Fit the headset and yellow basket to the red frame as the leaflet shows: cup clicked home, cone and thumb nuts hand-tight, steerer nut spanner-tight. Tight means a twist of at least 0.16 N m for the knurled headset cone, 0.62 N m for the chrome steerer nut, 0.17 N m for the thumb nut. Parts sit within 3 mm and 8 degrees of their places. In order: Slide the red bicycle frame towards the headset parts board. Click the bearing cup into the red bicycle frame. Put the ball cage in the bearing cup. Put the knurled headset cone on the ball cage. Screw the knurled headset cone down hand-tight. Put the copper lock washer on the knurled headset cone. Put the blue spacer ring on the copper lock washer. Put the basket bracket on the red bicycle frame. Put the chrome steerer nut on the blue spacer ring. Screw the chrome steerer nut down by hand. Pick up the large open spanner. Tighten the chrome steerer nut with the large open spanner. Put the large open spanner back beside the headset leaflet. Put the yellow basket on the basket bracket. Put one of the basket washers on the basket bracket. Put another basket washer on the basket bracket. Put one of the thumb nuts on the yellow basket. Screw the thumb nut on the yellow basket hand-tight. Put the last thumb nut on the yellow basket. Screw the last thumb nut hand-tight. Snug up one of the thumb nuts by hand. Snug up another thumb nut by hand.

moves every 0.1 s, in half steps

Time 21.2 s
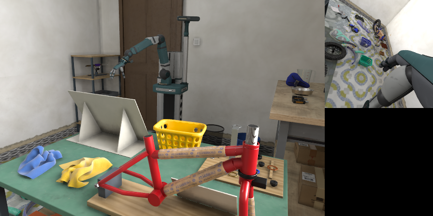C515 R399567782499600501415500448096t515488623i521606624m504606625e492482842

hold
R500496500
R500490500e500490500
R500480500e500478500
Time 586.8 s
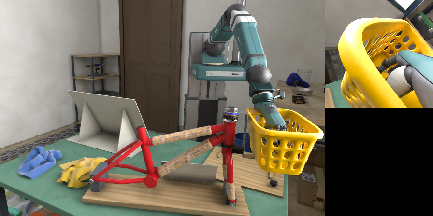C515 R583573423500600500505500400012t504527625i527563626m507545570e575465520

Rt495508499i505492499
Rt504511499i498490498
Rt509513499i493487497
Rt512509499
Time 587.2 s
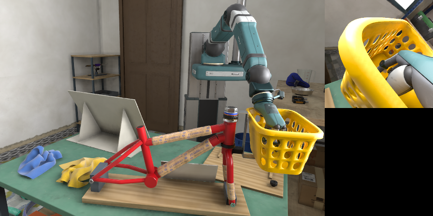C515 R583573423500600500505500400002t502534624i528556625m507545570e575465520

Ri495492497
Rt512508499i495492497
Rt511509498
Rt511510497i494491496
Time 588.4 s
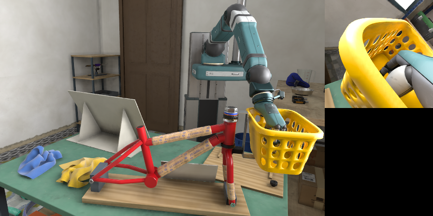C515 R583573423500600500505500400014t516526625i516565626m507545570e575465520

Rt492499500i507501500
Rt487503500i512497500
Rt486507500i513494500
Rt492508499i508493499
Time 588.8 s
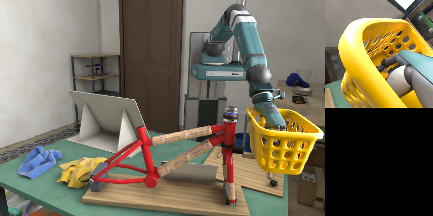C515 R583573423500600500505500400010t502528625i529562626m507545570e575465520

Rt501510499i501491498
Rt508512499i495488497
Rt510513498i493487496
Rt511508500i495491498
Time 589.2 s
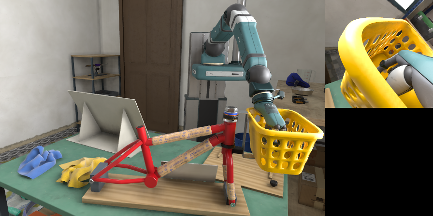C515 R583573423500600500505500400001t503534624i527556625m507545570e575465520

Rt511508499i495492497
Rt512508498
R500502500t512509497i494492496
Rt512510497i494491496
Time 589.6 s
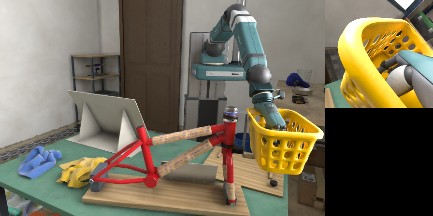C515 R583573423500600500505500400005t506531624i524558625m507545570e575465520

Rt512511497i494491496
Rt512512496i495490496
Ri496489496
Rt509514496
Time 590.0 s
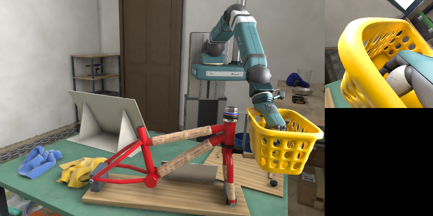C515 R583573422500600500505500400010t513528625i517561626m507545570e575465520

Rt504499500i498502500
Rt502496500i499505500
Rt500496500i500505500
Rt495498500i505503500
